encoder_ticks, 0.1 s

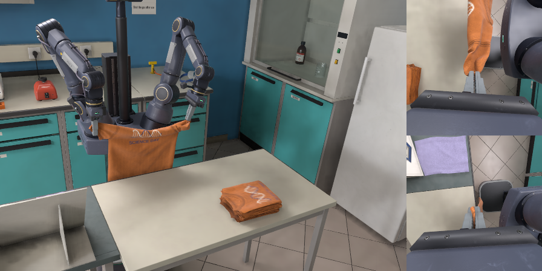R joints -28 -2 -16 125 -25 65 -65, 305 -218 258, -1 -4 -100, -100 0 1, 4. L joints 41 -6 34 123 2 62 81, 304 214 265, -1 -32 -95, -100 1 0, 3. Torso joints 575. Base. Camera 1667 -454 898, -79 44 -43, 46 89 6
1727,2029,1870,3467,1766,2783,1310,4,2511,1979,2429,3451,2073,2752,2974,3,575,0,0,2048

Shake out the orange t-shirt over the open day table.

1742,2112,1859,3417,1761,2741,1293,6,2490,2081,2464,3393,1984,2722,3079,2,575,0,0,2048
